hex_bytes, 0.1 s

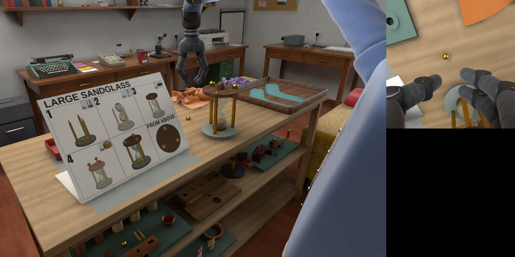R -5 300 1104, 1 100 -1, 94 0 34, 26, tips 0 -25 176, 15 23 178, -15 23 178. Base. Camera 493, 0 44 90, 100 1 0

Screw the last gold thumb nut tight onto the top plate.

8167B88EC80280B6FCD45800800800800800800800800800800800800
